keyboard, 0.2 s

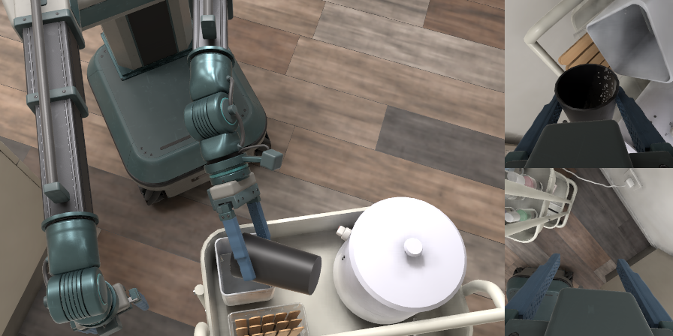R -230 948 112, 0 100 0, -90 0 -44, 80. L 13 814 178, 31 44 -85, 43 73 53, 69. Camera 1707, 0 92 38, 100 0 0

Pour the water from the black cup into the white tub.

L> a3 i1 e2 l3 x6
